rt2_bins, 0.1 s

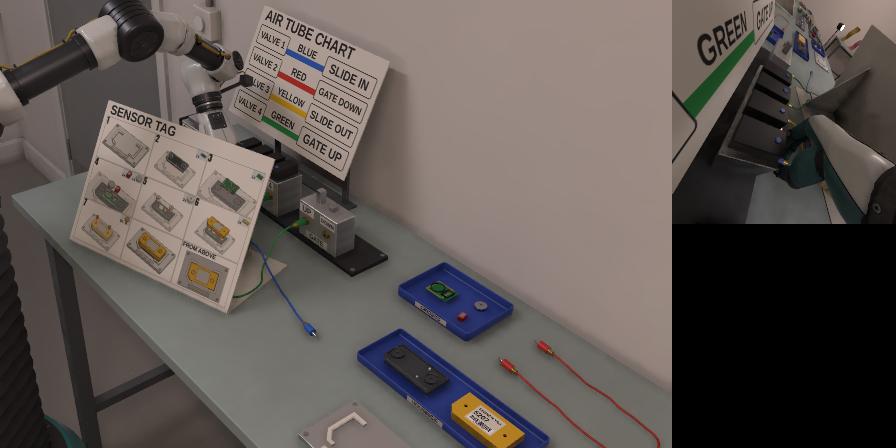R 413 -536 925, 1 -1 -100, -80 -60 0, 9, tips 13 33 125, 24 56 126, 7 58 126, -10 43 56, -22 42 51. Base. Camera -1172 -1040 1858, 83 13 -54, 18 -98 4

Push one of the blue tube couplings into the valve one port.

0 128 129 137 128 128 128 193 129 123 127 129 134 127 128 133 127 128 128 130 128 127 129 128 128 128
